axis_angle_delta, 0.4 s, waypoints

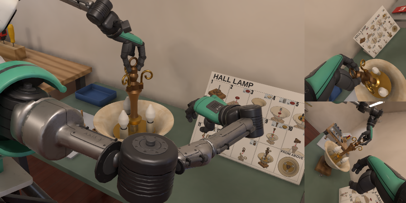R 490 -340 992, 35 47 -81, 0 86 50, 28, tips 15 25 124, 24 68 125, 6 69 125, -10 40 66, -21 39 60. L 491 -68 1085, 0 0 -100, -99 10 0, 18, tips 16 -30 124, 24 -63 125, 6 -63 125, -10 -42 56, -22 -42 51. Base. Camera -200 -813 1504, 64 61 -47, 69 -72 1

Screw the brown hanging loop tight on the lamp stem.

right position: 0.0 0.0 0.0; gripper: 2.8; thumb: 0.0 0.0 0.0; index: 0.0 0.0 0.0; middle: 0.0 0.0 0.0; ring: 0.0 0.0 0.0; little: 0.0 0.0 0.0
left position: 0.0 0.1 0.1; rotation: -0.02 -0.01 -1.00 17.7; gripper: 0.3; thumb: 0.3 -3.7 -1.8; index: -0.3 1.8 -0.7; middle: -0.1 1.8 -0.9; ring: 0.0 -0.1 0.0; little: 0.0 0.0 0.0
base: 0.0 0.0 0.0
